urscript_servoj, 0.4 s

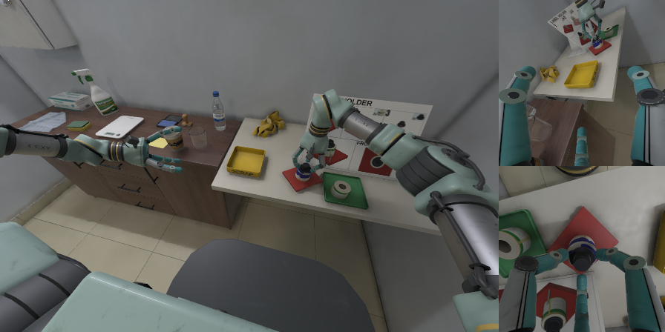R joints 84 15 -79 67 -139 118 143, 601 -83 85, 0 0 -100, 66 75 0, 47, tips 0 -32 147, 27 16 146, -27 16 146. L joints -34 112 -9 99 17 59 119, 464 371 161, 50 -81 -30, -85 -53 1, 142, tips 0 82 147, 71 -41 147, -71 -41 147. Torso joints 332. Base. Camera 104 22 548, 67 17 -72, 25 -97 0
servoj([1.4585, 0.2592, -1.3850, 1.1692, -2.4233, 2.0513, 2.4980]) # right
rq_move(170) # right
set_thumb([0.000, -0.032, 0.147]) # right
set_index([0.027, 0.016, 0.146]) # right
set_middle([-0.027, 0.016, 0.146]) # right
servoj([-0.5935, 1.9526, -0.1615, 1.7307, 0.3039, 1.0288, 2.0731]) # left
rq_move(0) # left
set_thumb([0.000, 0.082, 0.147]) # left
set_index([0.071, -0.041, 0.147]) # left
set_middle([-0.071, -0.041, 0.147]) # left
set_torso([0.332])
set_base([0.000, 0.000, 0.0000])

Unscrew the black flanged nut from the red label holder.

servoj([1.4376, 0.2560, -1.3560, 1.1638, -2.4640, 2.0732, 2.6955]) # right
set_thumb([0.000, -0.032, 0.146]) # right
set_middle([-0.028, 0.016, 0.146]) # right
